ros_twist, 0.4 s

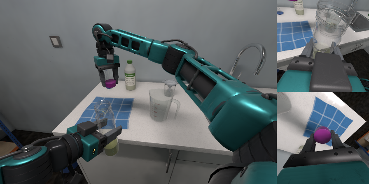R 572 -244 212, 1 0 -100, 7 100 0, 51. L 383 -147 142, 32 -88 -34, -94 -34 0, 58. Camera 111 -56 440, 68 -53 -51, -62 -79 0

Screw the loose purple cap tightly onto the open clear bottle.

right_twist: {linear: {x: -0.169, y: -0.011, z: 0.140}, angular: {x: -0.01, y: 0.00, z: 0.66}}
right_gripper: {position: 0.042}
left_twist: {linear: {x: 0.022, y: -0.133, z: 0.002}, angular: {x: 0.00, y: 0.00, z: 0.00}}
left_gripper: {position: 0.049}
